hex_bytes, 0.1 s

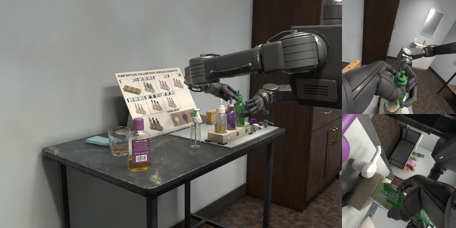R 290 300 1458, -94 33 -9, 10 -1 -100, 42, tips 12 8 105, 19 63 105, 6 63 105, -9 36 48, -18 35 44. L 276 236 1456, 74 53 -41, -48 0 -88, 10, tips 13 -30 102, 12 -68 103, 5 -37 53, -9 -36 47, -18 -35 42. Base. Camera 397, 0 20 98, 100 1 0

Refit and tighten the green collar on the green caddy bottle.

800800800800800800A8E7F379984180383381A80084081A7FA8057F0800800800800800800800800800FFF800800800800800800800800800800800800800800800800800800
